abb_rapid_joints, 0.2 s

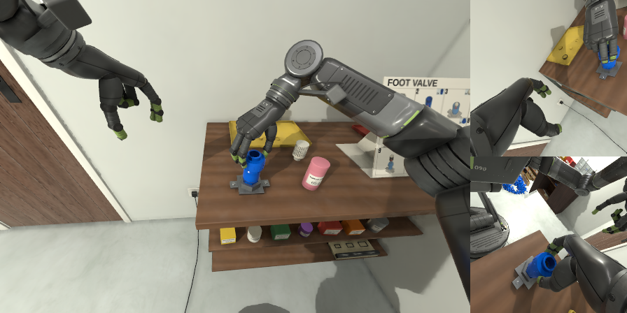R joints 120 34 -81 78 131 -91 -60, 529 -106 944, 0 0 -100, -37 93 0, 50, tips 15 14 125, 24 79 125, 6 78 125, -10 43 56, -22 42 51. L joints 116 37 -54 95 84 -99 27, 551 140 1034, 0 0 -100, -87 50 0, 70, tips 15 -5 125, 24 -89 126, 6 -90 125, -10 -40 66, -21 -39 59. Torso joints 113. Base. Head -8 22. Camera 233 -12 1189, 77 -12 -62, -13 -99 4
T_ROB_R: MoveAbsJ [120.1,33.9,-81.1,77.6,131.2,-90.8,-60.0], vmax, fine, tool0;
T_ROB_R: g_MoveTo 50.0;
T_ROB_R: Set_thumb [15.4,13.5,124.5];
T_ROB_R: Set_index [24.0,78.8,125.3];
T_ROB_R: Set_middle [6.4,78.3,125.3];
T_ROB_R: Set_ring [-10.3,42.7,56.1];
T_ROB_R: Set_little [-22.0,42.3,50.9];
T_ROB_L: MoveAbsJ [116.3,36.7,-54.0,95.0,83.5,-98.5,27.4], vmax, fine, tool0;
T_ROB_L: g_MoveTo 69.7;
T_ROB_L: Set_thumb [15.0,-4.7,124.6];
T_ROB_L: Set_index [23.6,-89.0,125.6];
T_ROB_L: Set_middle [6.3,-89.7,125.3];
T_ROB_L: Set_ring [-9.8,-39.9,66.4];
T_ROB_L: Set_little [-21.5,-39.1,59.3];
Set_torso [113.0];
Set_base [0.0,0.0,0.0];
Set_head [-7.6,22.1];

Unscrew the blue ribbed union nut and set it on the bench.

T_ROB_R: MoveAbsJ [119.2,31.2,-80.0,73.8,132.0,-96.0,-66.7], vmax, fine, tool0;
T_ROB_R: g_MoveTo 35.0;
T_ROB_R: Set_thumb [16.6,34.2,121.4];
T_ROB_R: Set_index [22.8,67.3,123.7];
T_ROB_R: Set_middle [6.2,67.7,122.3];
T_ROB_R: Set_ring [-10.4,43.0,56.0];
T_ROB_R: Set_little [-21.4,41.9,51.2];
T_ROB_L: g_MoveTo 70.0;
T_ROB_L: Set_thumb [15.2,-4.3,124.6];
T_ROB_L: Set_index [23.6,-89.4,125.7];
T_ROB_L: Set_middle [6.3,-90.2,125.3];
T_ROB_L: Set_ring [-9.8,-39.5,66.1];
T_ROB_L: Set_little [-21.3,-38.4,59.5];
